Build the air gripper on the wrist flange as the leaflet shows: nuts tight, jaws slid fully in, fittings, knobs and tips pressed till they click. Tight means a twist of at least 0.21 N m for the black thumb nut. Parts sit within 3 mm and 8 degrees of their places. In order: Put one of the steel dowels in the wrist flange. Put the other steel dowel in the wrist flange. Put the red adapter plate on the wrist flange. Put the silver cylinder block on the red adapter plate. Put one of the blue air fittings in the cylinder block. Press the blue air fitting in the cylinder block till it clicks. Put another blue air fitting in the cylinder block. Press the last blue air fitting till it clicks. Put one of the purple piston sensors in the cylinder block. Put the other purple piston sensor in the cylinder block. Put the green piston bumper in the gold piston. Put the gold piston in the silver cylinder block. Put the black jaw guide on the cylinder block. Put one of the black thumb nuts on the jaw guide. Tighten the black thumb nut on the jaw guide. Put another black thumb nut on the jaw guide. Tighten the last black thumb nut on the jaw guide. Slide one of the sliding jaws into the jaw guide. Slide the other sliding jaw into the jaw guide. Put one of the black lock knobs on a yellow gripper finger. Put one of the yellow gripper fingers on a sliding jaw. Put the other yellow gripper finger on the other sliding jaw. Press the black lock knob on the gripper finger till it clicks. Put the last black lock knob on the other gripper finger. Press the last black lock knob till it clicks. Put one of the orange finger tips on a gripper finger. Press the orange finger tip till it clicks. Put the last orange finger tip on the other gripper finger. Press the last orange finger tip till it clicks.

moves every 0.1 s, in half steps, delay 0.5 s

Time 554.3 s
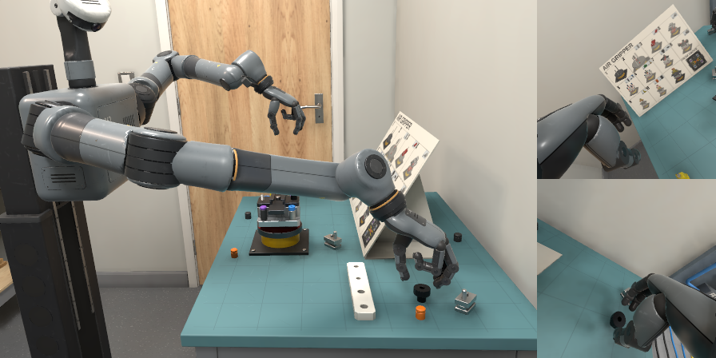C516 R562605434499600500594500467040t516519623i526575624m506575624r487540566e451539428 L509558584500600500400500510041t517482624i526424625m506424625r487460566e413508645

hold
Rt500503500i500499500m500497500
Rt500505500i500496500m500495500
Rm500495500
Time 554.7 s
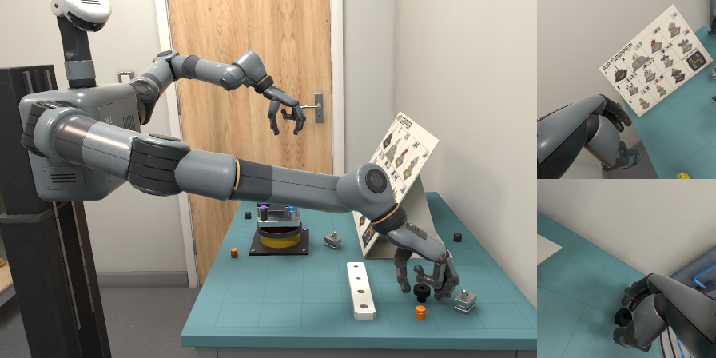C516 R563609434500600500594500467040t516519623i526575624m506575624r487540566e452541429 L509558584500600500400500510041t517482624i526424625m506424625r487460566e413508645

Rt500504500i500497500m500495500
Rt500503500i500497500m500495500
Rt500503500i500497500m500495500
Rt500503500i500497500m500495500
Rt500504500i500497500m500498500
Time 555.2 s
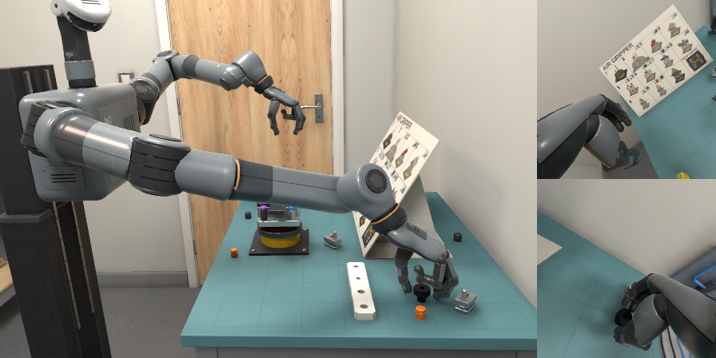C516 R563609434500600500594500467032t516523623i526572624m506571625r487540566e452541429 L509558584500600500400500510041t517482624i526424625m506424625r487460566e413508645

Rt500499500i500497501m500501500
Rt500501500i500501500m500499499
Rt501508498i500498499m500494498r500501499
Rt502516496i500495498m500492497r500500497
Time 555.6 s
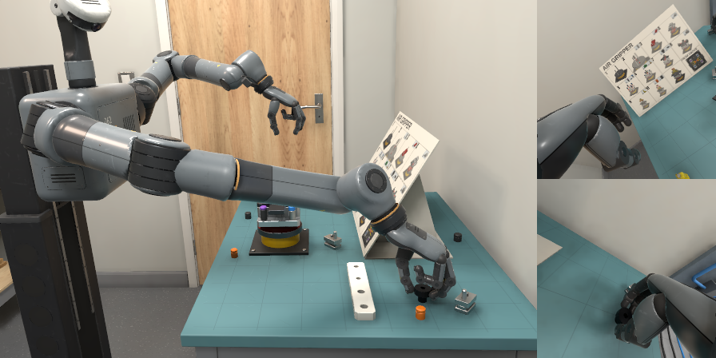C516 R563609434500600500594500467025t517525623i525568624m506566625r487540566e452541429 L509558584500600500400500510041t517482624i526424625m506424625r487460566e413508645

Rt501512497i500496499m500494498
Rt501512497i500495499m500493498r500500497
Rt501513497i500494499r500500497
Rt501514496m500492497r500500497
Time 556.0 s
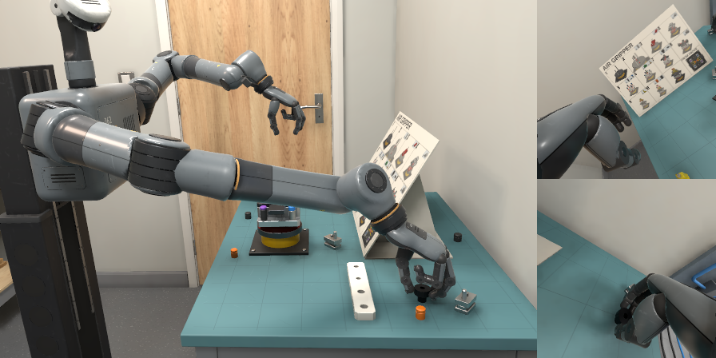C516 R563609434500600500594500467024t517526624i525568624m506565624r487540566e452541429 L509558584500600500400500510041t517482624i526424625m506424625r487460566e413508645

Ri499493498r500500497
R498498500r500500497
R498484500
R496466501500498500500m500492497r500501498
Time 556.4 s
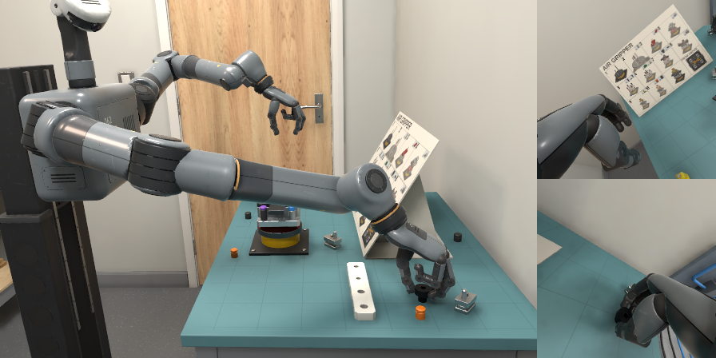C516 R563609434500600500594500467022t517527623i525567624m506565625r487540562e452541429 L509558584500600500400500510041t517482624i526424625m506424625r487460566e413508645

R487450514500492500500e485470474
R473442525500486500500e479462463
R452444545500480500500t500515496r500501499e465460452
R436452563500474500500t501517495i499492498m500490496
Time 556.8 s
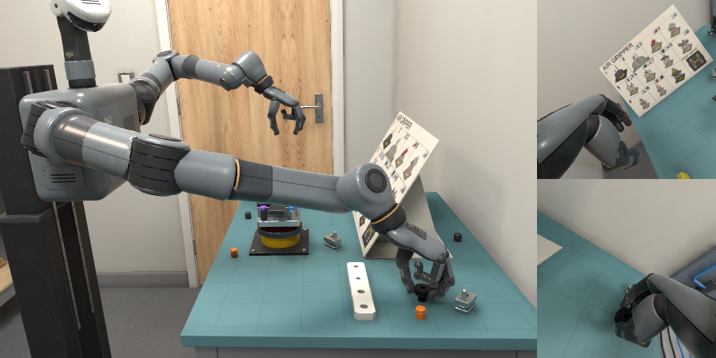C516 R563608434500600500594500467022t517528623i525567624m506564624r487540559e451540428 L509558584500600500400500510041t517482624i526424625m506424625r487460566e413508645

R426462573500468500500t501519495i499491498r500501499
R424464572500464502500
R426466573502462502500r500501500
R429468571502460502500m500489496
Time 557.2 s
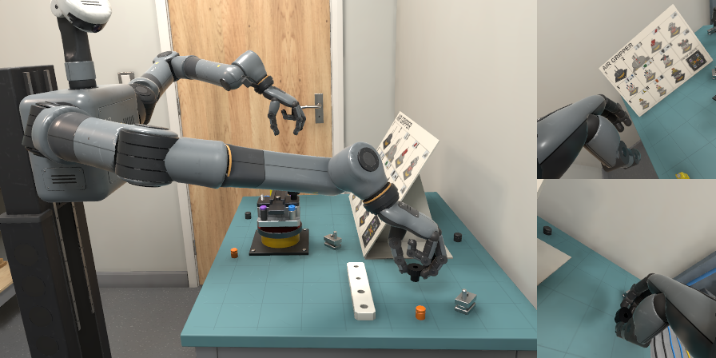C516 R557597440500600500597500476021t517528623i525567624m506564624r487541557e446533420 L509558584500600500400500510041t517482624i526424625m506424625r487460566e413508645

R431470568500460502500e471474480
R432470566500460502500e475470485
R434470566502460502500
R434470566502460502500
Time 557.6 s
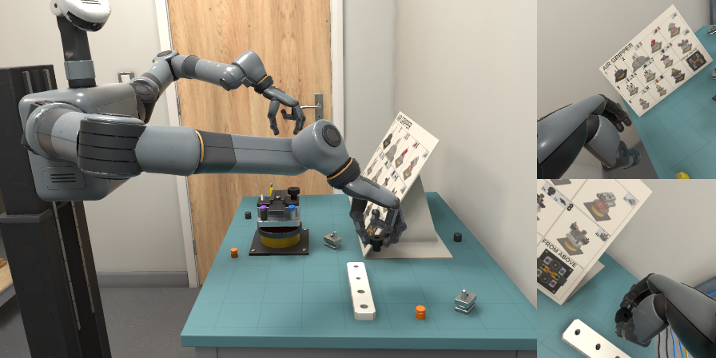C516 R541589455501600500600499500021t517528623i525567624m506564624r486542556e437528411 L509558584500600500400500510041t517482624i526424625m506424625r487460566e413508645

R434468566502460502500
R433468568500460502500
R431468570500462502500
R429468571500462502500
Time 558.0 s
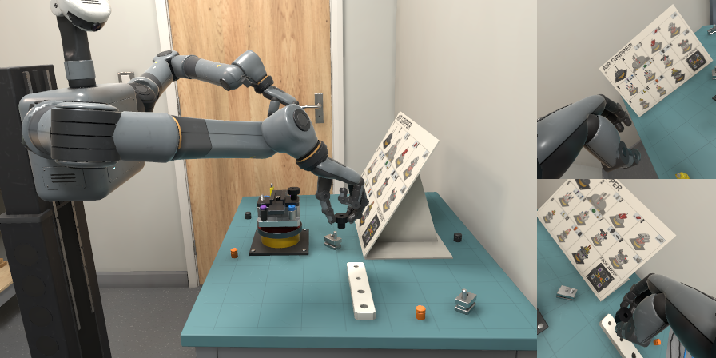C516 R527582469500600500596500529021t517528623i525567624m506564625r486543557e431522408 L509558584500600500400500510041t517482624i526424625m506424625r487460566e413508645

R426466573502462502500
R426466575502462502500e501478504
R426470573500466500500
R433482570500472500500
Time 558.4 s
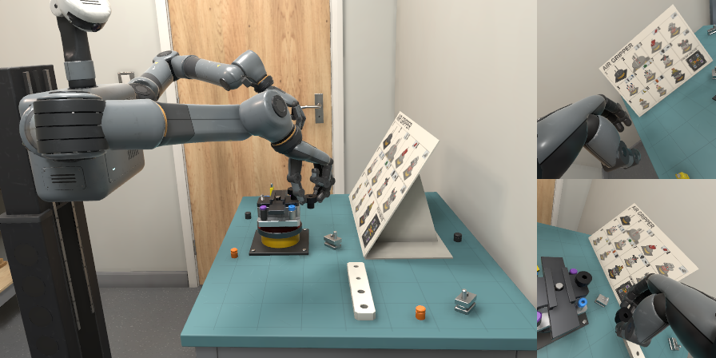C516 R513575483500600500584500555021t517528623i525566624m506564625r486543557e428519406 L509558584500600500400500510041t517482624i526424625m506424625r487460566e413508645

R449508553502480502500
R467532534502486502500
R485540515
R495534505500496500500
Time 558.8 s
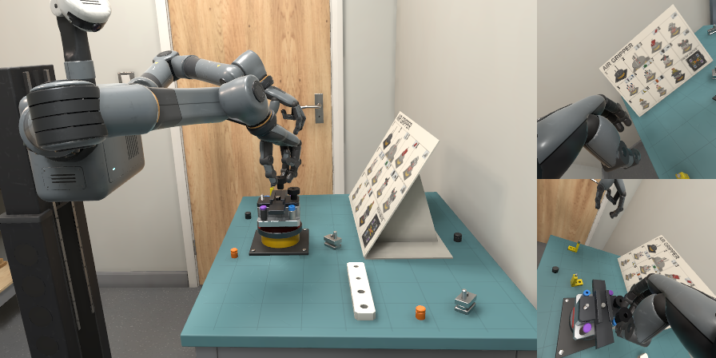C516 R497568499500600500566500575021t517528623i525566624m506564625r486543557e428515407 L509558584500600500400500510041t517482624i526424625m506424625r487460566e413508645

R500520500
hold
hold
hold
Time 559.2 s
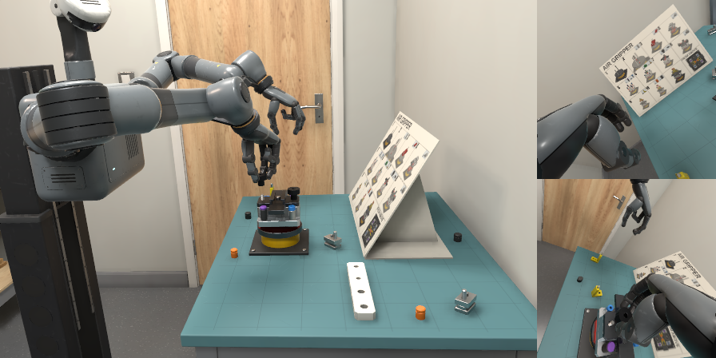C516 R489573507499600501558500582021t517528623i525566624m506564625r486543557e431517408 L509558584500600500400500510041t517482624i526424625m506424625r487460566e413508645

R500500498
R501500494
R503502495502500498500
R502506498
R500510500
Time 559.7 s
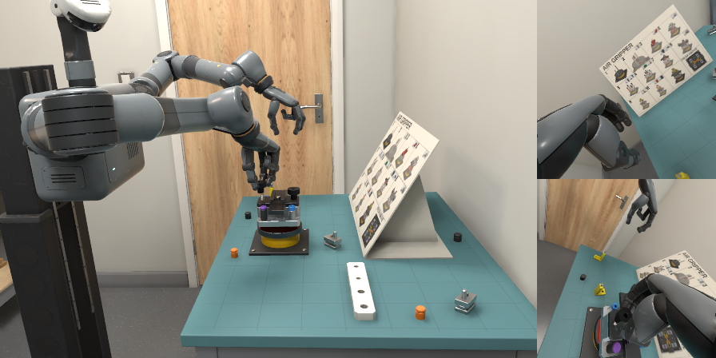C516 R489575507499600501557500582021t517528623i525566624m506564625r486543557e431519408 L509558584500600500400500510041t517482624i526424625m506424625r487460566e413508645

R500510500
R500510500
R500510500
R498506500
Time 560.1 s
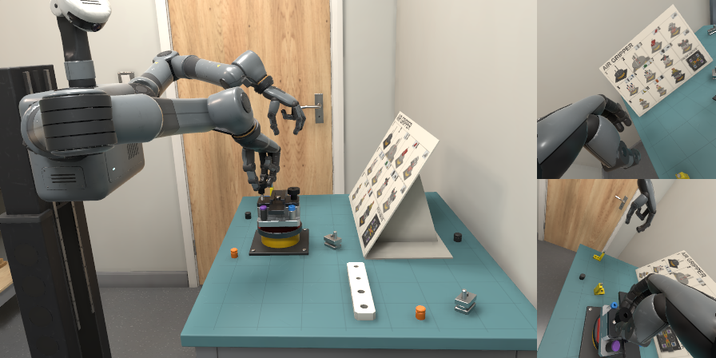C516 R489576506500600502557499582021t517528623i525566624m506564625r486543557e430519408 L509558584500600500400500510041t517482624i526424625m506424625r487460566e413508645

hold
hold
Rt501514496i500493498m500492497
R498500500t500505499i500497499m500497499
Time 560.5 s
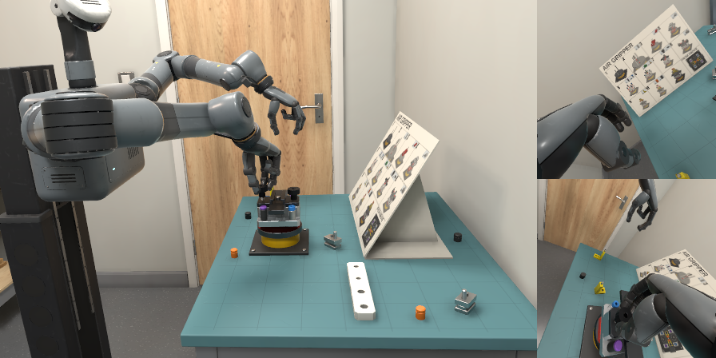C516 R489578507500600502557498582021t517528623i525567624m506564625r486543557e431520408 L509558584500600500400500510041t517482624i526424625m506424625r487460566e413508645

Rt500499500i500501500m500500499
Rt500499500i500501500m500501500
Rt500498500i500502500m500501500
Rt500498500i500502500m500502500
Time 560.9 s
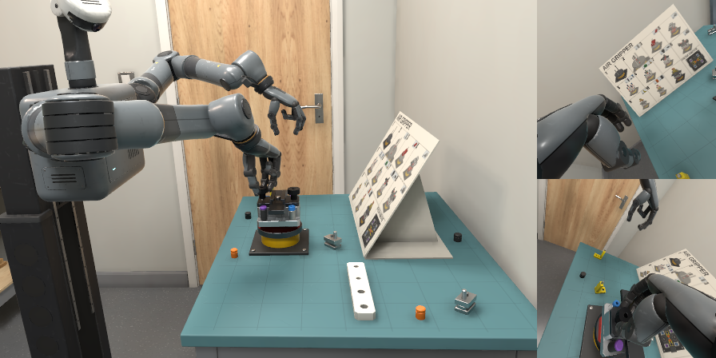C516 R489578506500600502557498582024t516527623i525568624m506566625r486543557e431520408 L509558584500600500400500510041t517482624i526424625m506424625r487460566e413508645

Rt500494500i501505500m500507500r500499501
Ri500505500m500509499r500499505
Ri500503500m500506499r500497507
Rm500502500r500498507
Rm500499500r500499505
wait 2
R502502482498500502500r500500501
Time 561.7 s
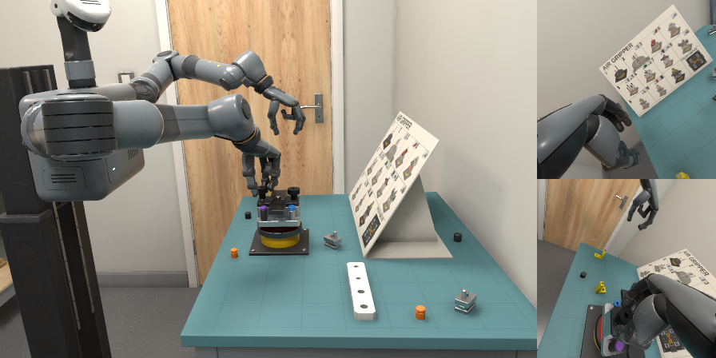C516 R489578506500600502557499582036t516521623i526574625m506574624r487542560e431520408 L509558584500600500400500510041t517482624i526424625m506424625r487460566e413508645

R505504466
R507504463
R511502467
R517502475500500502500i499491499
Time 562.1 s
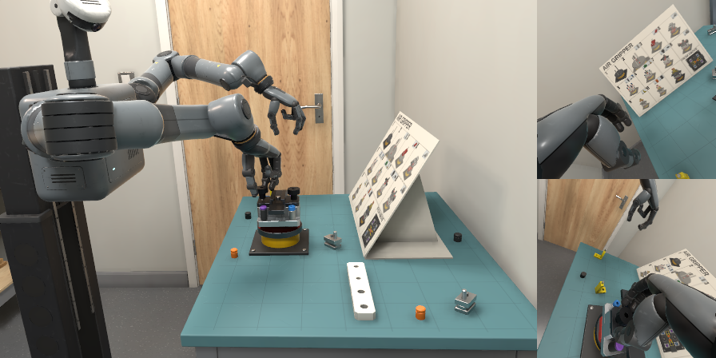C516 R489578506500600502557498582037t516520623i526574625m506574624r487540566e431520408 L509558584500600500400500510041t517482624i526424625m506424625r487460566e413508645

R523502488i499489499e509494506
R527500528i499490499
R526498564i500498500
R510498561i500502500
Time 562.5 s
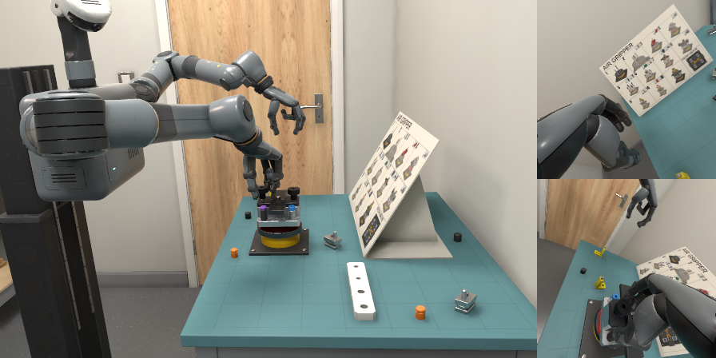C516 R491579501500600501557499582041t516520623i527582625m506574624r487540567e427520405 L509558585500600500400500510041t517482624i526424625m506424625r487460566e413508645

R489500536
R473500513t501500500
R466500505
R470498516t507503500
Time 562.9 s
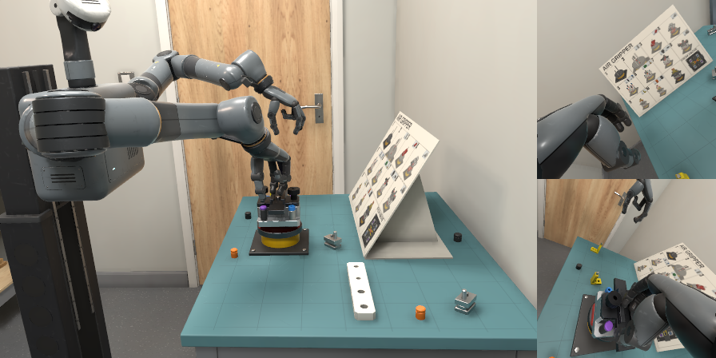C516 R495579503499600501557500582036t516520623i526571624m506574624r487540567e434520410 L509558584500600500400500510041t517482624i526424625m506424625r487460566e414508645

R478498530t507505500 L497500505
R479500533t507507500
R475500522t505512500
R457500489t502511499
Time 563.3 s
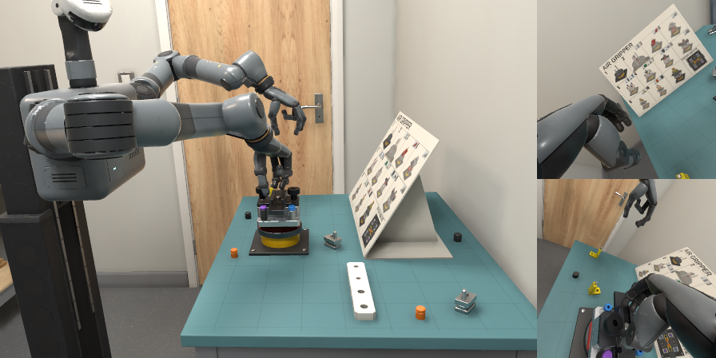C516 R494579509499600500557500582041t512517623i526573624m506574624r487540567e435521411 L509558584500600500401500510041t517482624i526424625m506424625r487460566e414508645

R443500458t499503500
R465500452t497498500
R497500465
R522500484e496492499 L502500500
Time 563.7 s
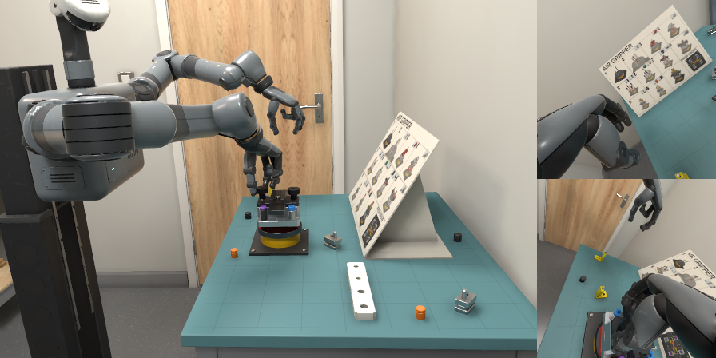C516 R488579513499600501557500582041t519517624i526573624m506574624r487540567e437522412 L509558584500600500400500510041t517482624i526424625m506424625r487460566e413508645

R535502491498502500500e507494505
R538502483t500499500m500495499
R529502475m500493499 L504500493
R524500474m500492499
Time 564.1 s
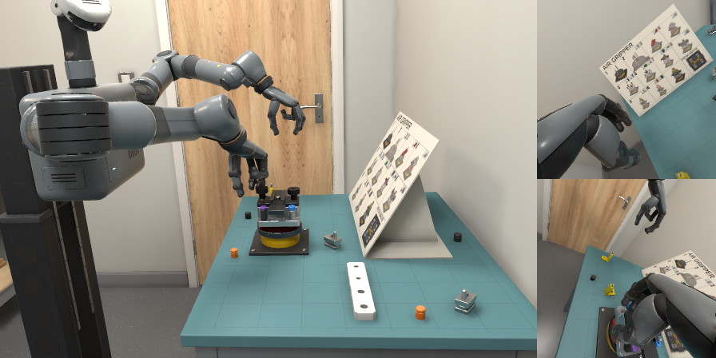C516 R480579507499600501557499582037t518521624i526573624m506577625r487540567e427520406 L508558584500600500400500510041t517482624i526424625m506424625r487460566e413508645

R521500476i500499500m500491499
R517500475i499494500m500492499
R516502473i499491500m500495499
R521502476i499488500m500502500
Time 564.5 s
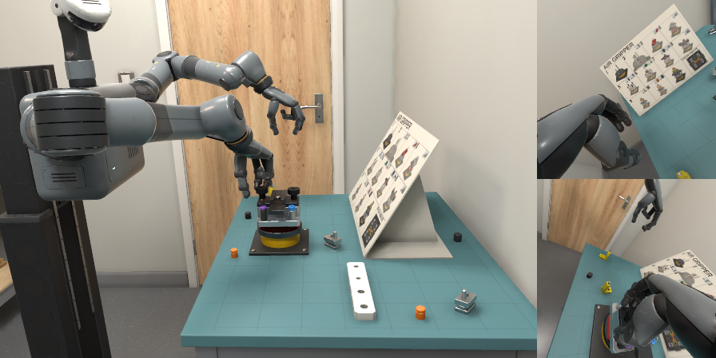C516 R486579505499600501556500583040t517520624i526574624m506579625r487540567e428519406 L509558585500600500400500510041t517482624i526424625m506424625r487460566e413508645

R525502487i499486499m500504500
R527500526i499488499
R526498564i500499499
R510498563i500504500 L501502506
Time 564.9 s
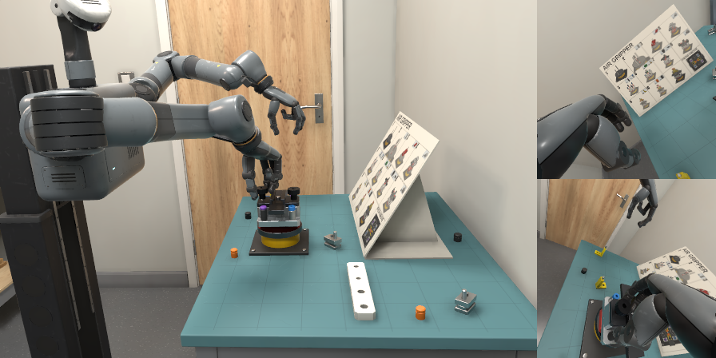C516 R490579501500600501557500582040t517520624i527583625m506570624r487540567e427519406 L509558585500600500400500510041t517482624i526424625m506424625r487460566e414508645

R491500537500500500500e518496514
R475498513i500503500
R466498507t503504500
R470500516t506505500i500501500
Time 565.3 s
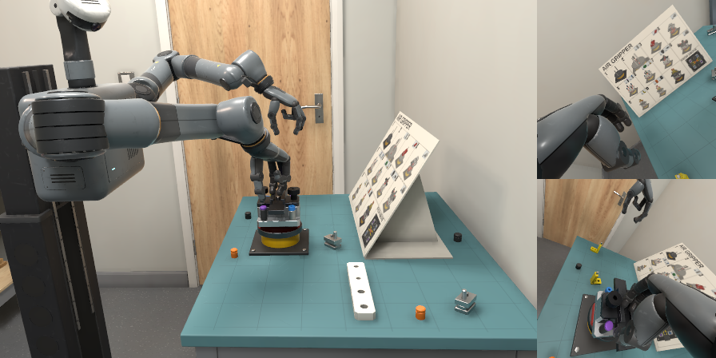C516 R495579502499600501557500582035t517520624i525569624m506573624r487540567e434521410 L509558583500600500401500510041t517482624i526424625m506424625r487460566e414508645

R478500528t507506500
R479500533t507509500
R475498522t506513499
R458500487t503512499
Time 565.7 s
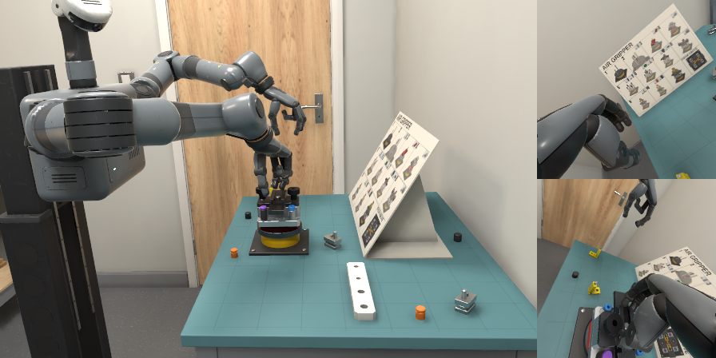C516 R494579509499600500557500582041t512516623i526573624m506574624r487540567e435520411 L509558584500600500401500510041t517482624i526424625m506424625r487460566e413508645

R444500456t499502500 L499500496
R463500452t497497500
R497500467
R522502484t498497500 L502500502
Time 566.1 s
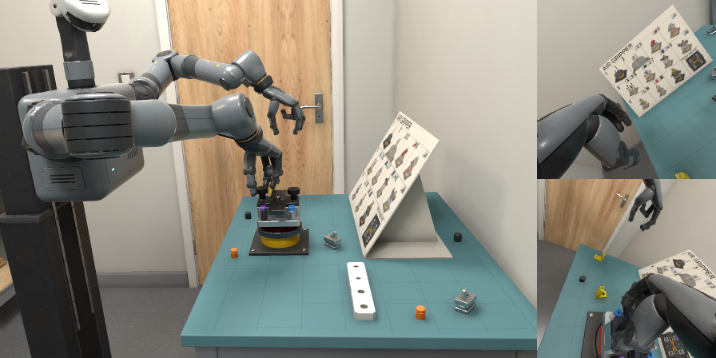C516 R488579514499600501557500582040t519517624i526574624m506574624r487540567e437521412 L509558584500600500400500510041t517482624i526424625m506424625r487460566e413508645

R535502491
R538502483
R529502475m500493499 L504500493
R514500480m500492499
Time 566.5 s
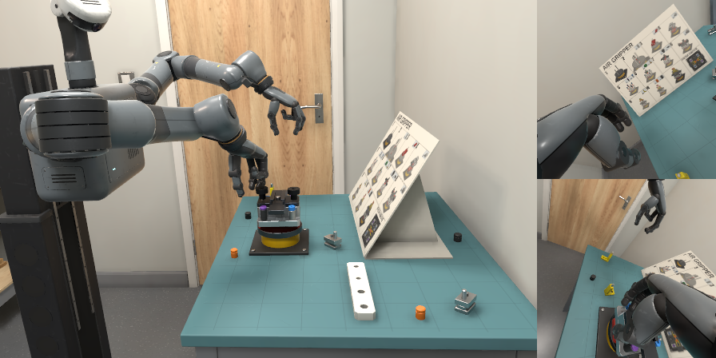C516 R480579507500600501557499582037t518522623i526574624m506577625r487540567e427519406 L508558584500600500400500510041t517482624i526424625m506424625r487460566e413508645

R504500491m500491499
Ri500495500m500490499
Ri499494500m500490498
R501502494m500490498
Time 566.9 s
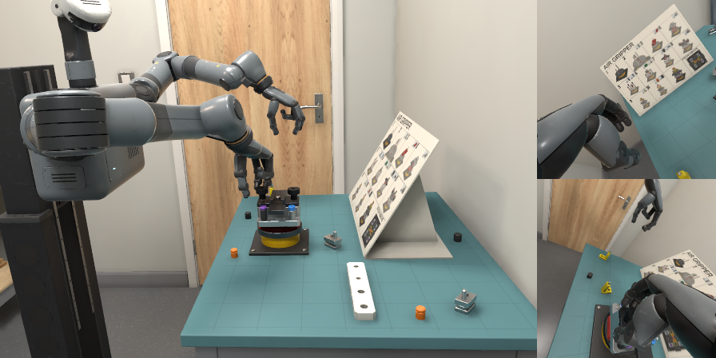C516 R486579505499600501556500583040t517520623i526574624m506579625r487540567e428519406 L509558585500600500400500510041t517482624i526424625m506424625r487460566e413508645

R507502487i499494499m500490497
R514500480i499493499
R516500473m500492497
R514502470i499489499 L498498498
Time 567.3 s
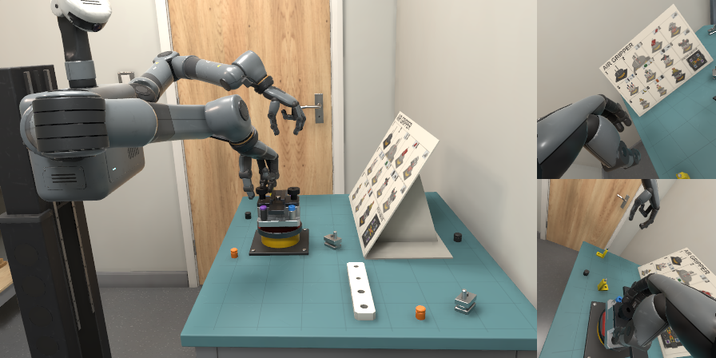C516 R487579504499600501557500582041t517519623i526577625m506577626r487540567e428519406 L509558585500600500400500510041t517482624i526424625m506424625r487460566e414508645

R518502473i499487498m500504501
R523502486i499485498m500506502
R527500528i499488498m500506502e538504522
R526498564i500500501e560506538
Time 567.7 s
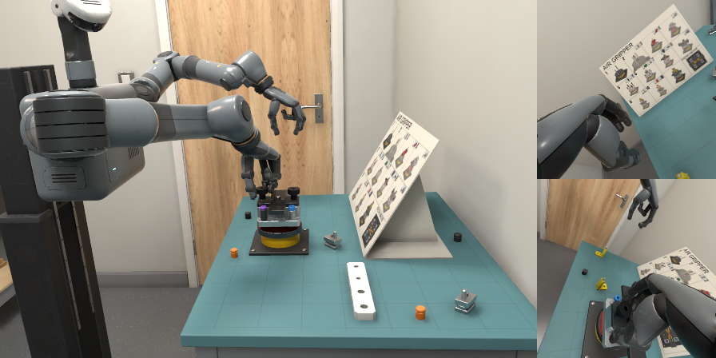C516 R490579503499600501557500582039t517519623i527580625m506569623r487540567e428519406 L509558585500600500400500510041t517482624i526424625m506424625r487460566e414508645

R510500561i501506501e545502531 L501502504
R489502536i501507501m500501500e518502514
R475498513
R466498505
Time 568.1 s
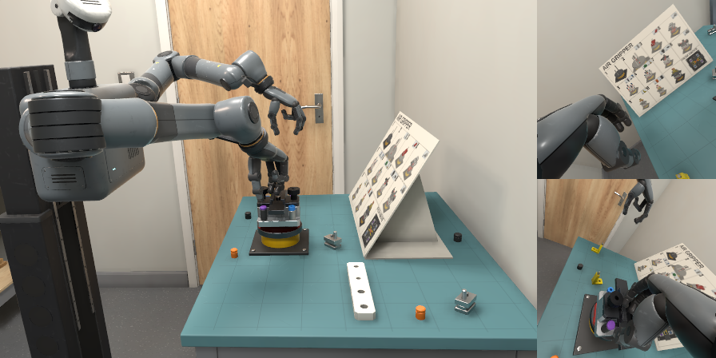C516 R494579499499600501558500582034t517519623i525568623m506572624r487540567e430520407 L509558584500600500401500510041t517482624i526424625m506424625r487460566e414508645

R468498516t506504500 L496498501
R478498530t507505500
R481498533t507508500
R475498522t505512500
